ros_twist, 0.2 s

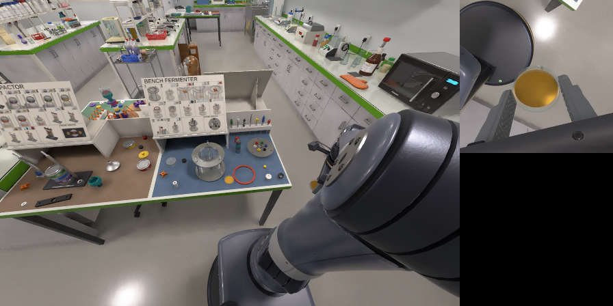R 259 -205 256, 0 0 -100, 76 -66 0, 53. Base. Head -6 49. Camera 18 143 751, 65 -7 -75, -11 -99 0

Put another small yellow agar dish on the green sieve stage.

twist: {linear: {x: -0.002, y: 0.004, z: 0.001}, angular: {x: 0.00, y: 0.00, z: 0.00}}
gripper: {position: 0.049}
cmd_vel: {linear: {x: 0.045, y: 0.301}, angular: {z: -0.01}}
head: {pan: 0.00, tilt: 0.00}
